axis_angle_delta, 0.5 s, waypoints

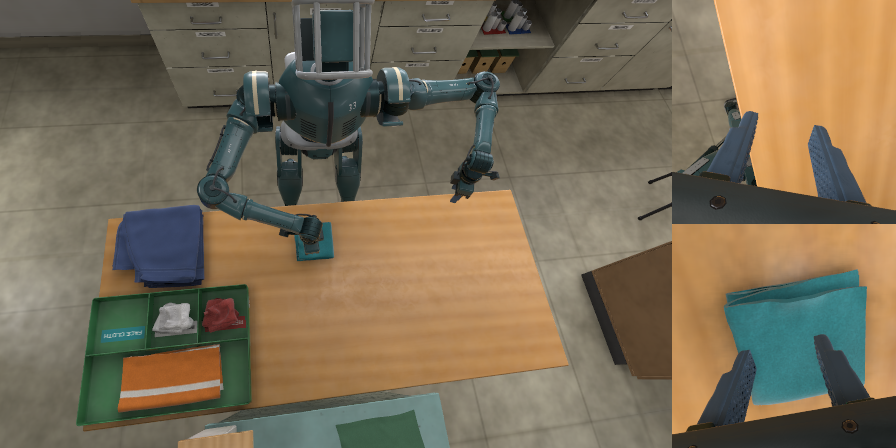R 413 -84 74, -14 -1 -99, -99 -8 14, 50. L 307 447 176, 1 0 -100, 94 -34 1, 44. Base. Camera 854 -139 1323, -37 12 -92, 11 99 8

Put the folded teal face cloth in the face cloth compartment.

right position: 2.8 2.5 -0.9; rotation: -0.06 0.83 -0.55 7.4
left position: 0.0 0.0 0.0
base: 0.0 0.0 0.0
